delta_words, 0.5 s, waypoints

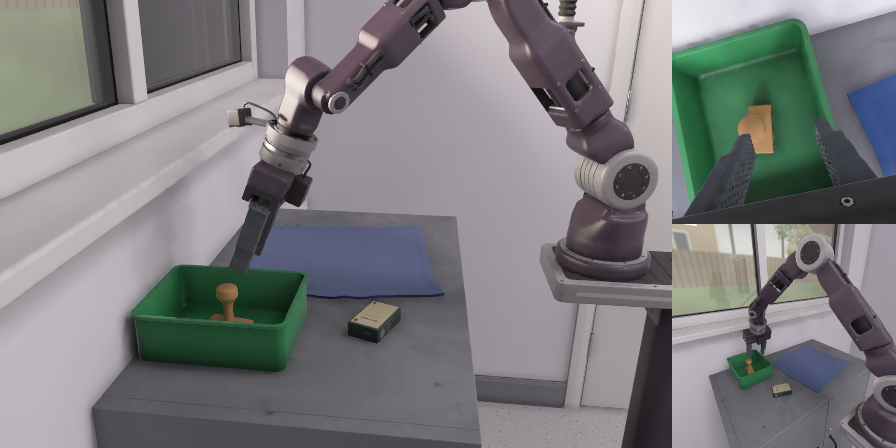R -123 339 809, -36 93 6, 18 0 98, 55. Camera 455, 0 34 94, 100 0 0

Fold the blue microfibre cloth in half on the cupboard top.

R right 9 down 38 away 98 tipnear 4 cw 6 tipright 18 close 25
